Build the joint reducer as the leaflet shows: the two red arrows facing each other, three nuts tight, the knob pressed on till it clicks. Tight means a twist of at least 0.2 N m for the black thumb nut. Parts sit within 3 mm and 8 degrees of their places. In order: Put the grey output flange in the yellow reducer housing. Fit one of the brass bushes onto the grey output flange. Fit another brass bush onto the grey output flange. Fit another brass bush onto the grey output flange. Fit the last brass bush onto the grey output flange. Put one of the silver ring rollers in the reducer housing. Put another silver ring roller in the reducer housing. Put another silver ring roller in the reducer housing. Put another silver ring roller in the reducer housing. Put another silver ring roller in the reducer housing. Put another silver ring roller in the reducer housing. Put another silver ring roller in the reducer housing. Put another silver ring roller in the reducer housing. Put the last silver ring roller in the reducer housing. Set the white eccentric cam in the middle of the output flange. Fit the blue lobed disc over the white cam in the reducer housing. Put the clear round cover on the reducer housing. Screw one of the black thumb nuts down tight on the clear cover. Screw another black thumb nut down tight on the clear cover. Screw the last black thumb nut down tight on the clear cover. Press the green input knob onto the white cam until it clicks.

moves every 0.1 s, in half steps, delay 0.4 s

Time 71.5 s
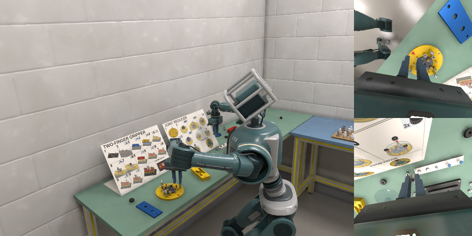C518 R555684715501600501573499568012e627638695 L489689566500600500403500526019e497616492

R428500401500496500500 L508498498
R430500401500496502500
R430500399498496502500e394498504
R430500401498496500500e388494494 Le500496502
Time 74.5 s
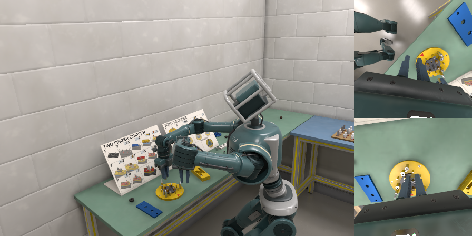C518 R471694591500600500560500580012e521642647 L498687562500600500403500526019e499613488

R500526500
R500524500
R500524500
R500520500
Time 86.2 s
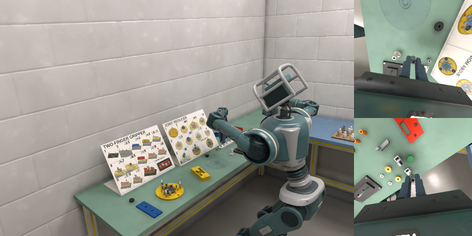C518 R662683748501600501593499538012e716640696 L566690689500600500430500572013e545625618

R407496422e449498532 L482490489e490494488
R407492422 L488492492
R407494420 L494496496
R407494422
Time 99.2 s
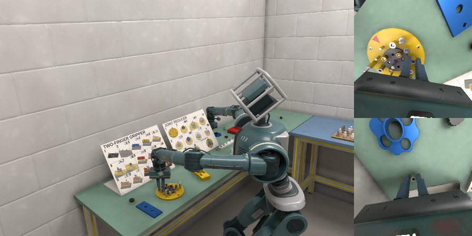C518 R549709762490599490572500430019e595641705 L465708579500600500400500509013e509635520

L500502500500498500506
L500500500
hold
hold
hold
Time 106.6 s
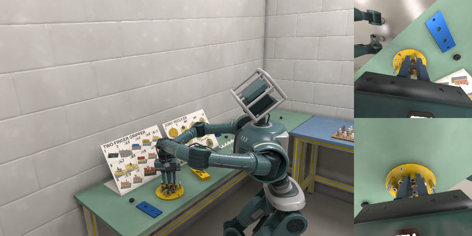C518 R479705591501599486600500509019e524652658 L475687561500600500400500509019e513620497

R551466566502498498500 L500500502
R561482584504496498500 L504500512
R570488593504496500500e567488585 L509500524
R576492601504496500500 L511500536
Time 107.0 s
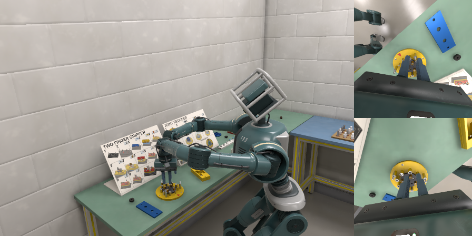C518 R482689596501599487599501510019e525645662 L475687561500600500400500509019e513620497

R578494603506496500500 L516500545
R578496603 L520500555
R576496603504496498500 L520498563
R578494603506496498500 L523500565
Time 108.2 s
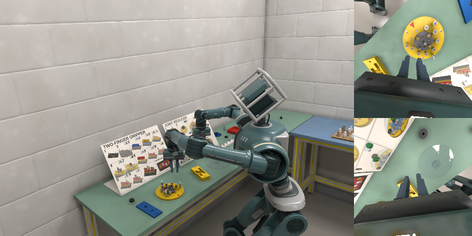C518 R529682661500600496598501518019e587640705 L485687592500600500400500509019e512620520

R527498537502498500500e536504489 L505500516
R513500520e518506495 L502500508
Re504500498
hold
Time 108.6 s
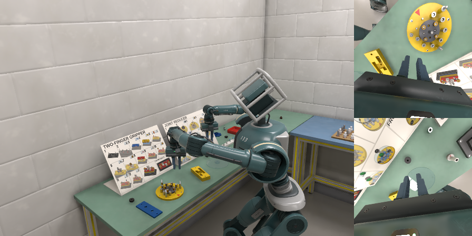C518 R543681680500600499598500520019e613637703 L488687600500600500400500509019e513621528

hold
B500499499
B500497493
B499492483
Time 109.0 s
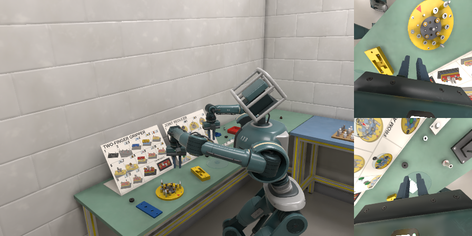C518 R546681684500600500598500521019e618638701 L489686602500600500400500509019e513621530

B498486471
B498481459
B498477449
B497473441
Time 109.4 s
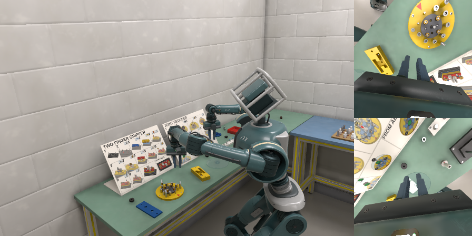C518 R547681685500600500598500519019e619638702 L489687604500600500401500511019e513621531

B496469434
B496467429
B496466426
B495466425
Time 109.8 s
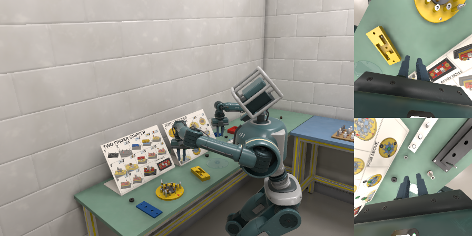C518 R565681701500600500600500506019e636638707 L497687628500600500403500524019e510621550

B495467427
B496469430
B497471436
B497474443
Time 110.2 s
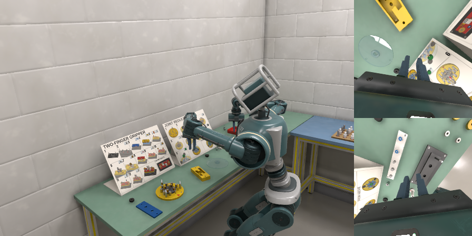C518 R599681720500600500599500483019e669638710 L516687665500600500411500545019e512621585

B497478452
L500500498 B498482462
B499488473
B500494485
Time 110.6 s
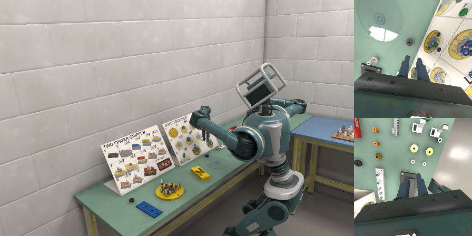C518 R634681731500600500593500463019e701638707 L541687694500600500422500563019e521621618

hold
hold
hold
hold
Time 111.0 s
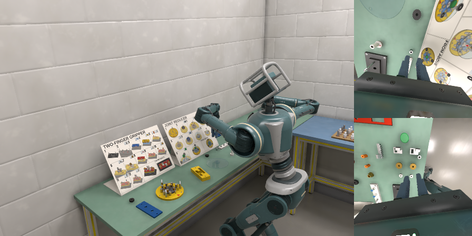C518 R653681734500600500589500453019e719638701 L557687707500600500429500571019e529621636

hold
R516512503
R534526509
R540538510
R536544509
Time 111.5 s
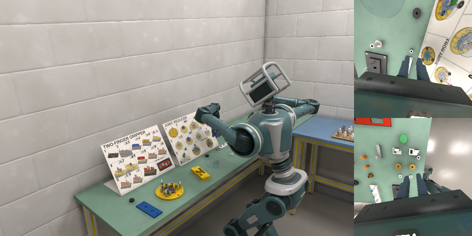C518 R653681734500600500588500453019e720638701 L556687707500600500429500571019e529621637

R524540505
R512528504
R504516502
hold
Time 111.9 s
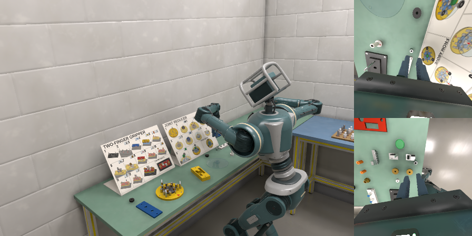C518 R659686735500600500588500453019e723637696 L557687707500600500429500571019e529621637

hold
hold
hold
hold
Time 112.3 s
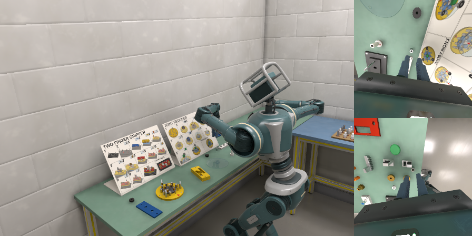C518 R662693736500600500588500453019e724636693 L556687707500600500429500571019e529621637

hold
R500510500500482500500 L504524502
R500524500500462500500 L510552504
R500538500500454500500e500506502 L512570506
R500548500500458500500 L510574506
R500548500500474500500 L506566504
R500542498 L502554500
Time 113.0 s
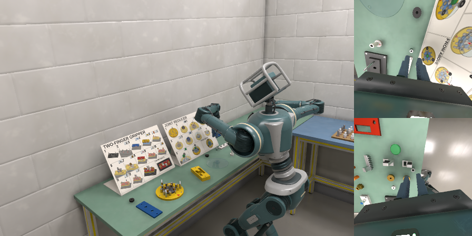C518 R662693736500600500591500458019e724636693 L557689707500600500429500571019e529622637

R500534498 L500542500
R500528500 L500530500e506508506
R500516500 L500516500e504504504
Le500500500
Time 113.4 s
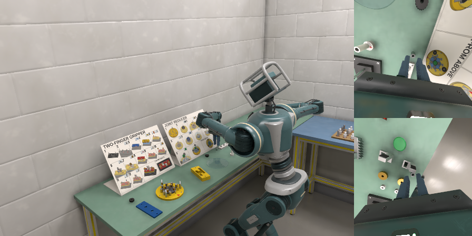C518 R662703737500600500599500486019e724637694 L559704708500600500429500571019e531631640

hold
hold
R500500502500500500481 L500502500500500500481
hold
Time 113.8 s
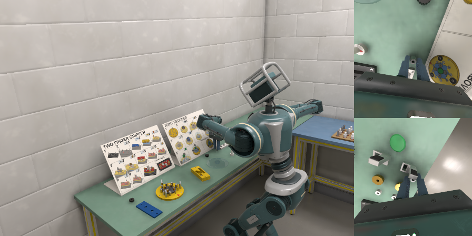C518 R662709736500600500599500486019e723637696 L559711708500600500429500571019e532634641

R500500500
hold
hold
hold
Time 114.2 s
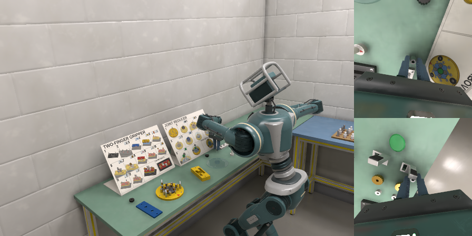C518 R662709736500600500599500486017e723636696 L559711708500600500429500571015e531634641

R500472500 L500486500
R498442500 L500472500
R496418500 L500458498
R488406500e502508500 L500448500
R466422497500498500500e485510527 L502438500
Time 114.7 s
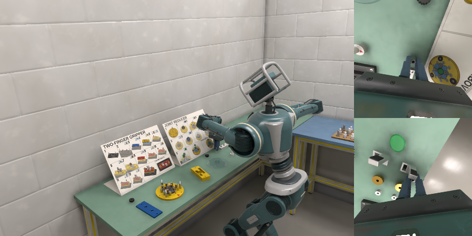C518 R662709736500600500599500486013e723636696 L559711708500600500429500571013e531634641

R440448494e472506551 L500436498
R416470491498498500500e457506572 L494440490
R399486488498496500500 L485448481
R389496482500496500500 L479460473500498500500
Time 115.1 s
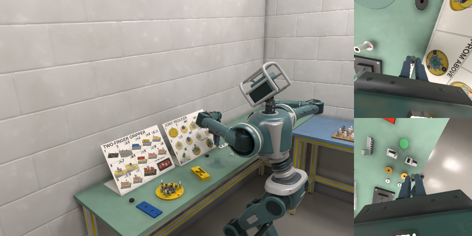C518 R660690736500600501599500486012e724637694 L559701708500600500429500571013e531630640

R383500475500496500500 L475474465
R383500467500496500500 L470484459498498500500e467482463
R384500460500496502500 L466488455498498500500e466480459
R386500454500496502500 L464492451500498500500
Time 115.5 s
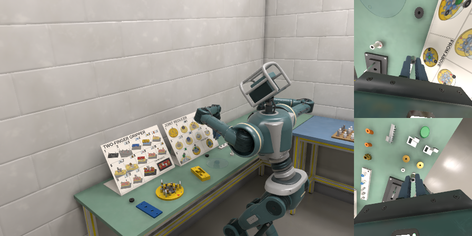C518 R641684734500600500599500489012e714638709 L557688705500600500429500571013e529622636

R390500448500496502500e386500552 L462498449500496500500
R394500442500496502500 L464500451
R400500438 L468500455
R412500439500496500500 L473500463498498500500
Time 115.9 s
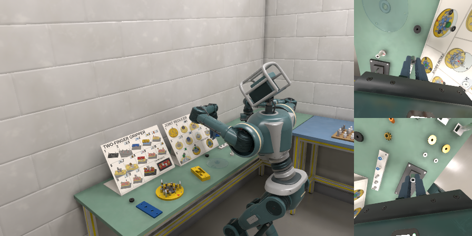C518 R615684725500600500600500492012e692640727 L550684696500600500428500569013e521618628

R426500449 L477500471
R446500462500498502500 L485500479500498500500
R465500475500498502500 L491500486
R484500489 L496498492
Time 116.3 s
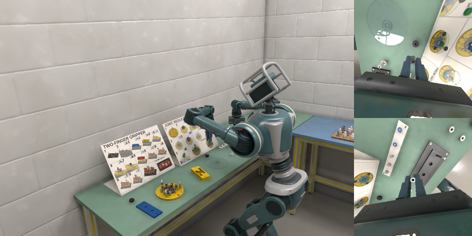C518 R592684712500600500600500494012e665640736 L542684685500600500427500568013e513616618

hold
R500500500 L500500500
hold
hold
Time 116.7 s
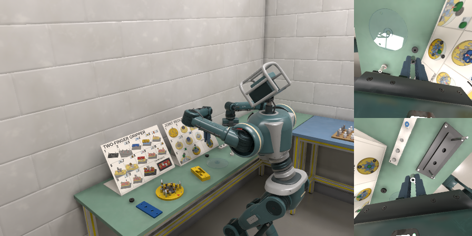C518 R581684704500600500600500496012e649641737 L539684681500600500426500567013e510617612

B500503503
B500507508
B500511514
B499516519
B499520524
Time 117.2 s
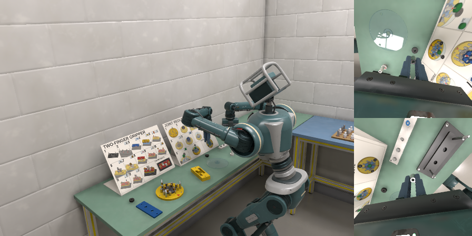C518 R581684704500600500600500496012e648641737 L539684681500600500426500567013e510617612

B499524528
B499527532
B499530536
B498533539
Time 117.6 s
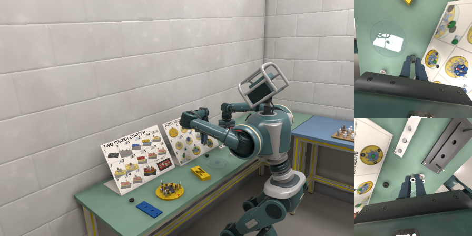C518 R573684698500600500600500501012e640641734 L532684673500600500423500563013e507617604

B498535541
B498535542
B498536543
B498536544
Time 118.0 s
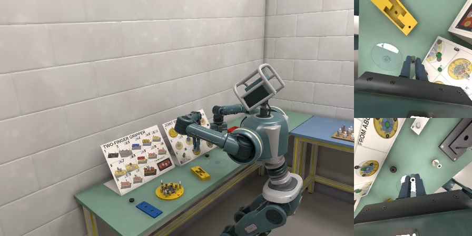C518 R556684682500600500599500511012e620641726 L518684653500600500416500555013e500617584

B498536543
B498535541
B498533539
B498530537
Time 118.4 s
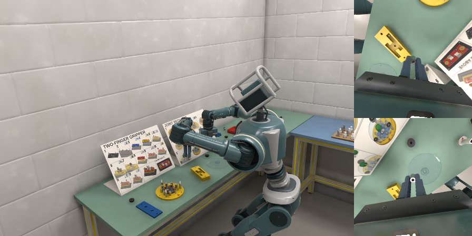C518 R536684660500600500597500524012e595641712 L503684626500600500410500543013e495617555

B499528534
B499525530
B499521525
B499517520
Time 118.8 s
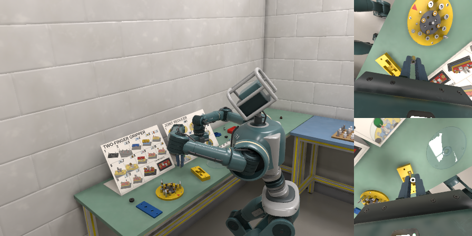C518 R521684636500600500593500537012e572641696 L492684599500600500405500532013e493617527

B500513515
B500508510
B500504505
hold
